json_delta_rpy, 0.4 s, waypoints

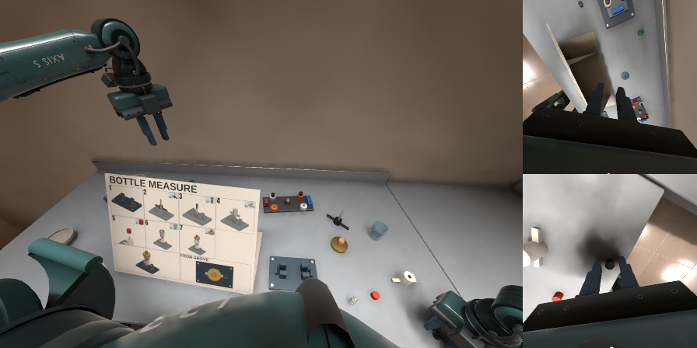R 277 -368 16, 0 -1 -100, -69 -72 1, 31. L 441 396 335, -1 0 -100, 93 -38 -1, 24. Base. Head 15 41. Camera 111 22 569, 73 20 -66, 26 -97 0

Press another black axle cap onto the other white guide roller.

{"right": {"position": {"x": -0.1, "y": -0.1, "z": 0.2}, "grip": 0.07}, "left": {"position": {"x": 0.1, "y": 0.2, "z": -0.1}}, "base": {"forward": 0.0, "left": -0.1, "turn_left": 0.0}}
